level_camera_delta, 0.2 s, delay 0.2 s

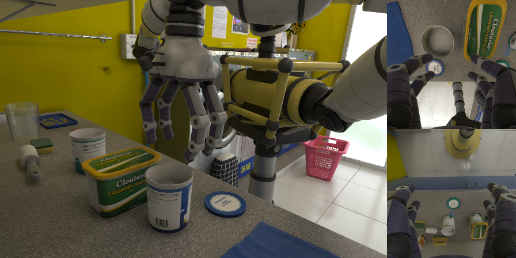R -48 120 1000, 0 100 0, 73 0 -69, 202, tips 29 -117 235, 29 116 235, -29 116 235, -29 -116 235. L -28 210 583, -3 100 -1, -72 -1 69, 107, tips 29 67 235, 29 -66 235, -29 -67 235, -29 67 235. Camera 382, 1 29 96, 100 -4 0

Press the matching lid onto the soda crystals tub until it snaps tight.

R500500500500500500500 L590538499501500497501t500500500i500499500m500500500r500500500
